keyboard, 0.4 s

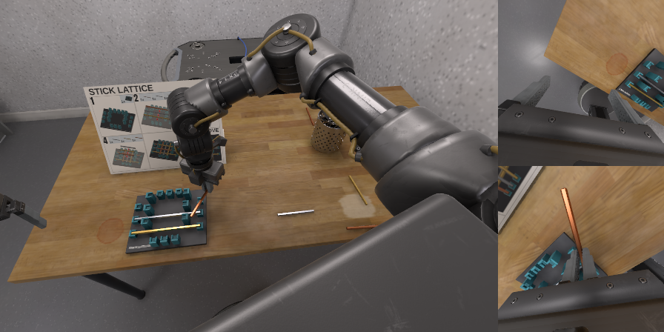R -126 586 374, 0 100 0, 93 0 -38, 8. L -530 487 190, 0 100 0, 90 0 44, 110. Base. Head -26 52. Camera 663, 0 79 62, 100 0 0

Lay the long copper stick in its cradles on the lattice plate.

R> a33 r7 s6 e17 x8
